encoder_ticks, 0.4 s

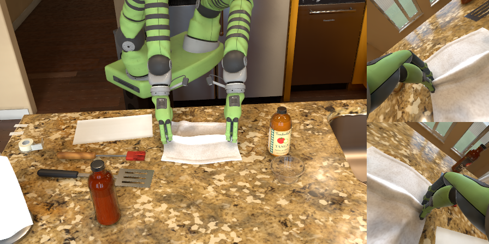R joints -40 31 -70 132 31 -8 -6, 495 -453 18, -1 0 -100, 69 -73 -1, 13, tips 14 12 146, 22 38 142, 6 42 142. L joints -34 69 11 64 -42 28 19, 653 -305 19, 0 0 -100, -69 72 0, 5, tips 15 -24 146, 23 -44 144, 6 -44 144. Torso joints 499. Camera 1410 -1212 878, -61 56 -56, 70 71 -6
1595,2399,1246,3555,2397,1958,1978,13,14,12,146,22,38,142,6,42,142,1663,2836,2179,2773,1569,2365,2264,5,15,-24,146,23,-44,144,6,-44,144,499

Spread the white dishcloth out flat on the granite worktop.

1601,2400,1254,3558,2397,1948,1979,0,15,29,148,21,32,140,6,36,142,1663,2839,2178,2774,1568,2361,2265,0,16,-41,147,21,-35,140,6,-40,142,499
